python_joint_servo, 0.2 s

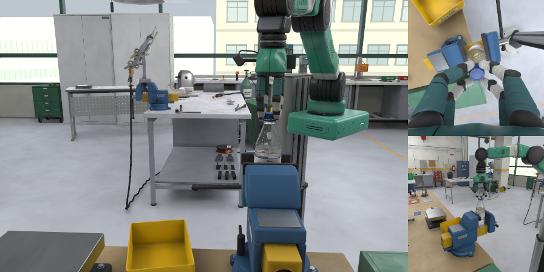R joints 73 48 49 0 84 166, 235 -590 353, 0 0 -100, -51 86 0, 7, tips 19 -10 146, 18 13 146, -18 13 146, -18 -11 146. Torso joints 928. Camera 725 -1242 492, -72 65 -24, 67 74 0
arm.servo_j([1.282, 0.833, 0.852, 0.000, 1.460, 2.898])
arm.gripper.move(0.007)
arm.move_thumb(0.019, -0.010, 0.146)
arm.move_index(0.018, 0.013, 0.146)
arm.move_middle(-0.018, 0.013, 0.146)
arm.move_ring(-0.018, -0.011, 0.146)
torso.move(0.928)

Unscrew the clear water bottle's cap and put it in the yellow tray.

arm.servo_j([1.282, 0.831, 0.854, 0.000, 1.459, 2.898])
arm.gripper.move(0.000)
arm.move_thumb(0.018, 0.001, 0.141)
arm.move_index(0.018, -0.001, 0.140)
arm.move_middle(-0.018, -0.001, 0.140)
arm.move_ring(-0.018, 0.002, 0.140)
